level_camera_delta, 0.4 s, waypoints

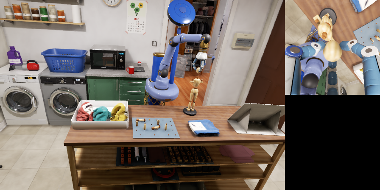R 509 415 1405, 0 100 -1, -85 -1 -52, 32, tips 0 -24 146, 21 12 146, -21 12 146. Base. Camera 860, 3 44 90, 100 -7 0

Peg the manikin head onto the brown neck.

R512512519501500500485t500508497i491494496m508495497 B500500500
